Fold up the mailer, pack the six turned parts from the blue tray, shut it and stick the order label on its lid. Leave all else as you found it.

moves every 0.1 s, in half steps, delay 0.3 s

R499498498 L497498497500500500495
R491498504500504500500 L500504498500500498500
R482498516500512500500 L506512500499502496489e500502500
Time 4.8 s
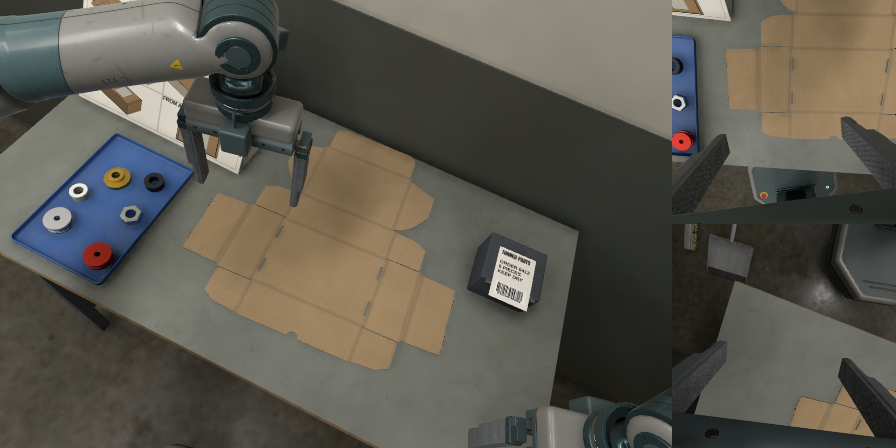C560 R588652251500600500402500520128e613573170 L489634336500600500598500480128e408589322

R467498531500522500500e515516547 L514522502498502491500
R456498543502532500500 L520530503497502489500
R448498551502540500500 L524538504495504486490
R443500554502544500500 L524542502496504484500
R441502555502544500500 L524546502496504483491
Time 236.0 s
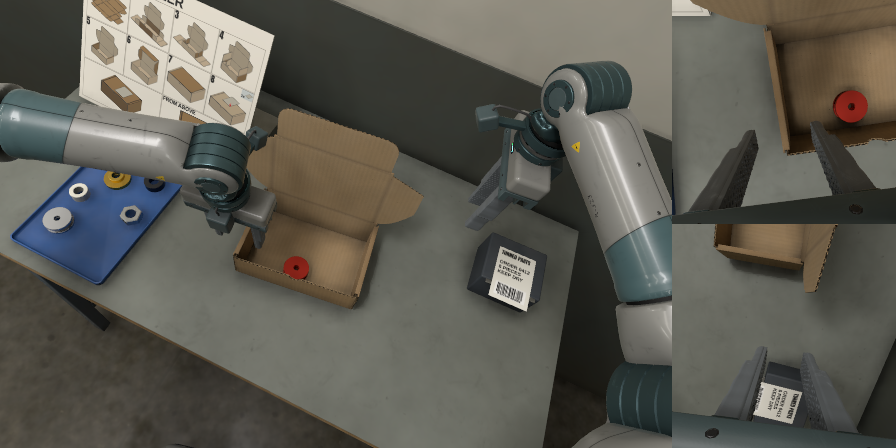C560 R580643338495600501526500596039e600597256 L479674337505599514596500471061e389602324

L372498517
L372500517500498502500
L372504517
L370506515
L370508515
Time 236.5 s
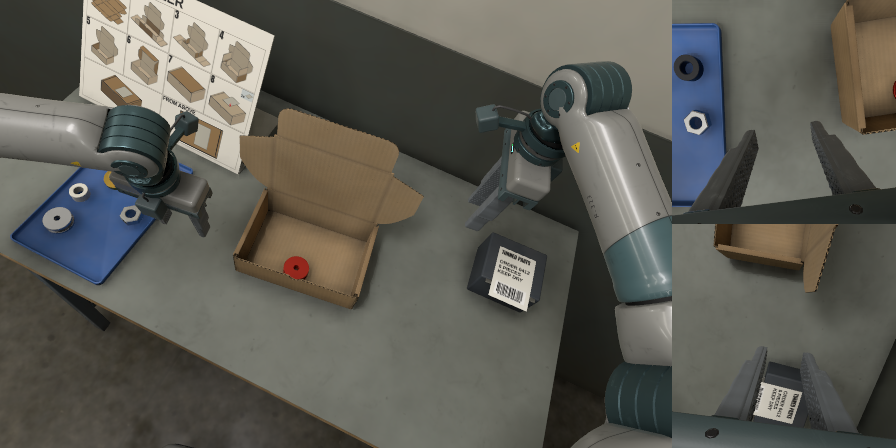C560 R580643338495600501526500596039e599597256 L455674341504599514596500471061e365601319

L372508515500498500500
L376510518e403506451
L379510521
L380512519
L381520515
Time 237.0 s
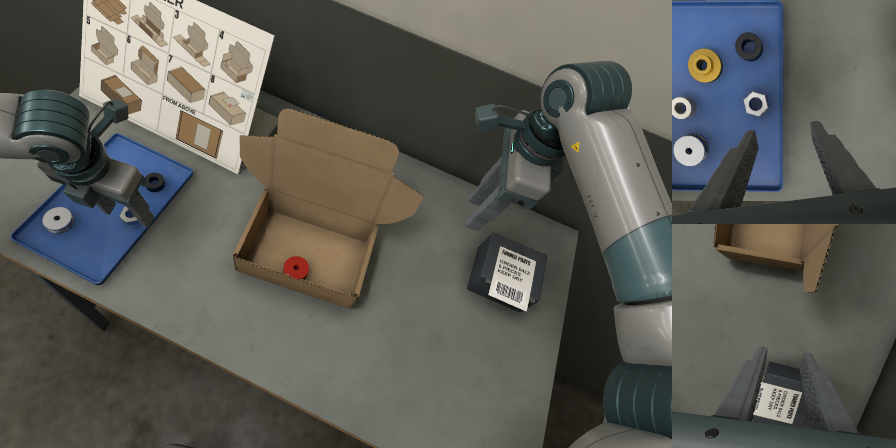C560 R580643338495600501526500596039e599597256 L430675344504599513596500472061e343603310

L385530514
L393540516
L410544512
L432542509
L458528504
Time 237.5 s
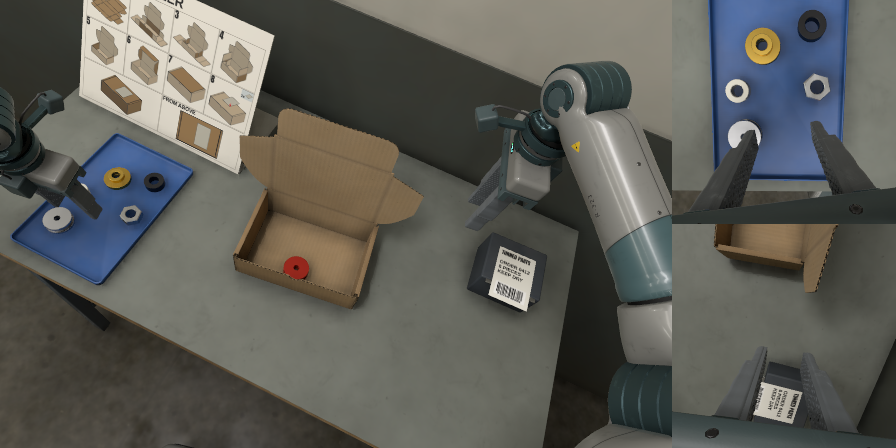C560 R580643338495600501526500596039e600596255 L407679348504599513596500473061e327606299

L477516500
hold
L496500499500498500500
hold
hold
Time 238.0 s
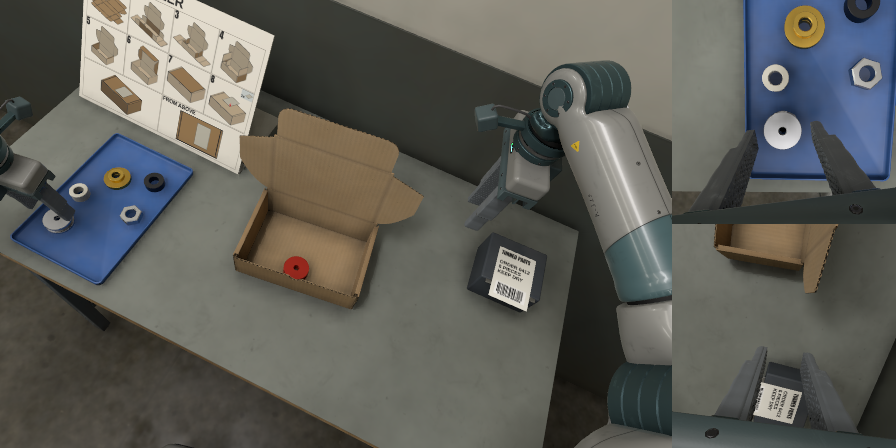C560 R580643338495600501526500596039e600596256 L396686349504599513596500473061e322608294

L500506498
L500516498
L501528496
L499536496
L499542496
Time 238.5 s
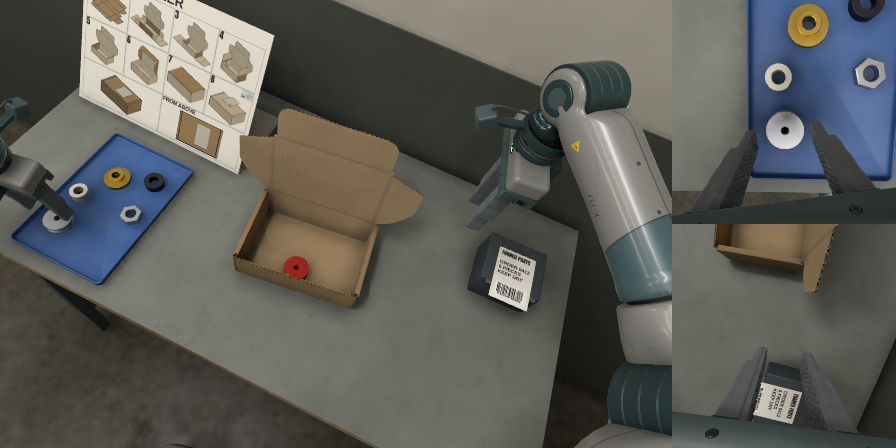C560 R580643338495600501526500596039e600596256 L395686350504599513596500474061e322609294

L499542498
L499536498
L499528498
L499518498
hold
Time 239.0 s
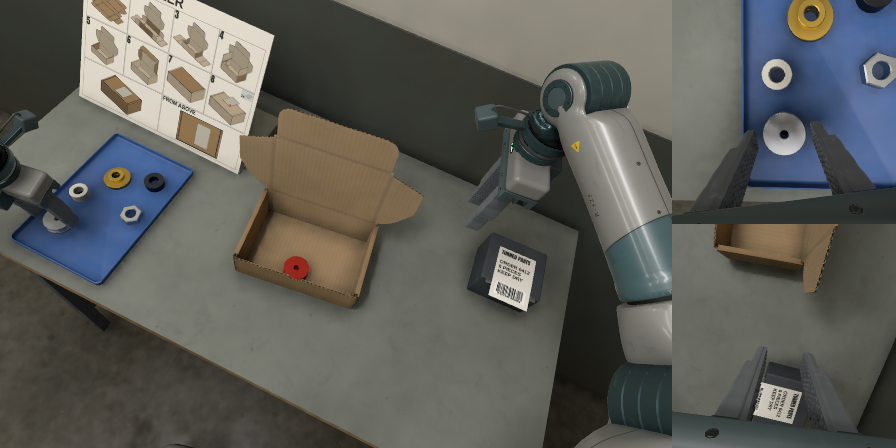C560 R580643338495600501526500596039e600596256 L395694349504599513596500474061e322612295

hold
L500500498500500500479
hold
hold
hold
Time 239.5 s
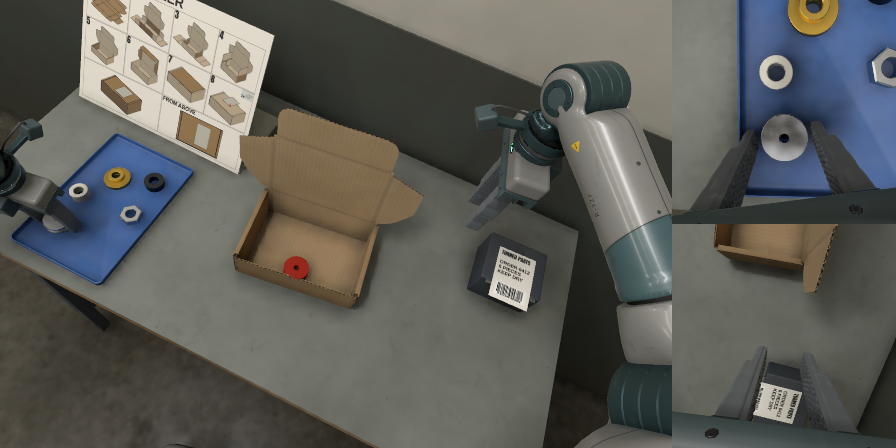C560 R580643338495600501526500596039e600596256 L395697349504599513596500474056e322613294

hold
L499498498500500500490
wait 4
L500476500
L501452502501500502500
L516428502
L537418501
L571418497
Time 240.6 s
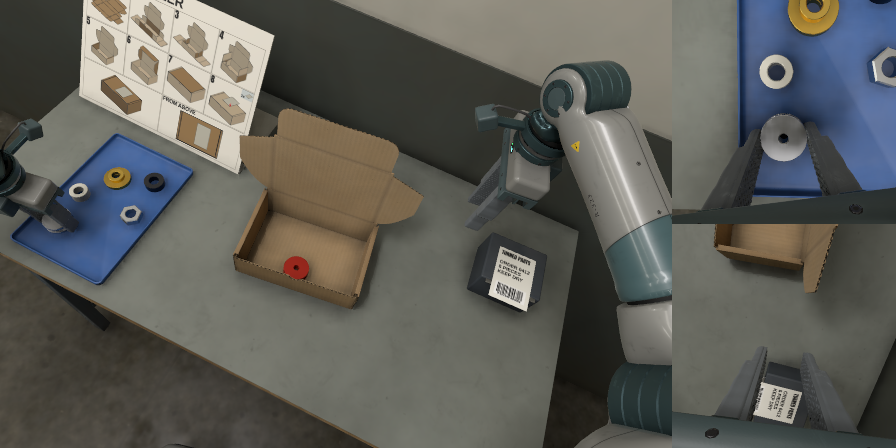C560 R580643338495600501526500596039e600596256 L395696349504599513596500474048e322612294

L598424498e566468556
L616438499
L619450501
L620462498
Re497502503 L621466496e597482558
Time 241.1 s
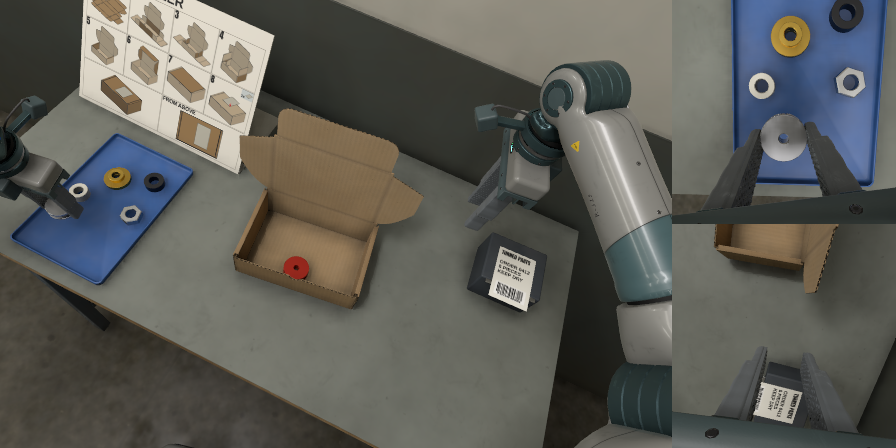C560 R580643338495600501526500596039e600596256 L406681350503599514596501474048e331606302

L623470494500500498500
L627474497
L627480495
L625484495
L623490494
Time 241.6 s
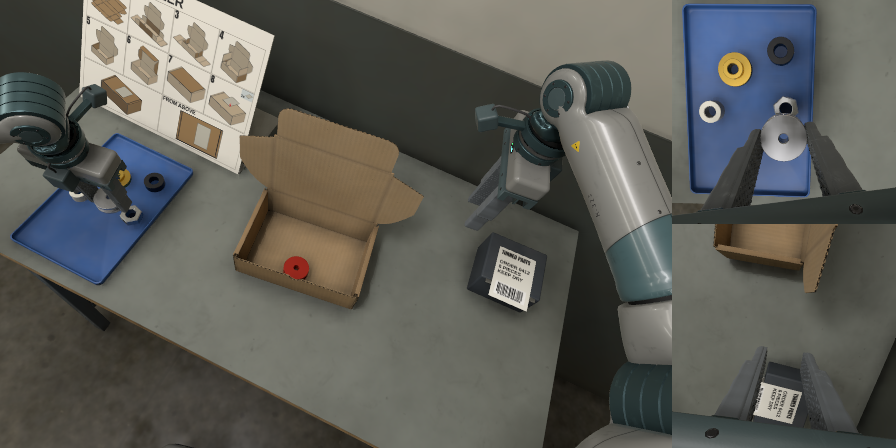C560 R580643338495600501526500596039e600596255 L430674350503599513596501474048e350603314

L622494498
L622498500
L622498500
L622500500
L624500499
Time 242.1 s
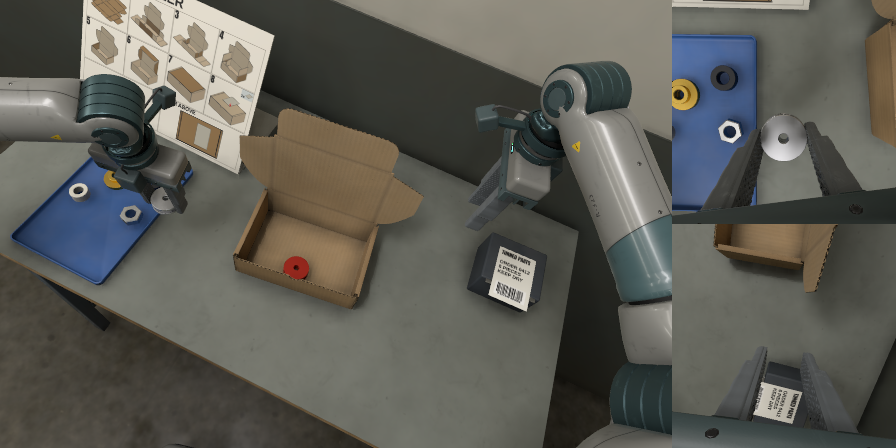C560 R580643338495600501526500596039e600596255 L455672350503599513596501474048e372602321

L622500498
L623498496
L625502497
L627510497
L610530497
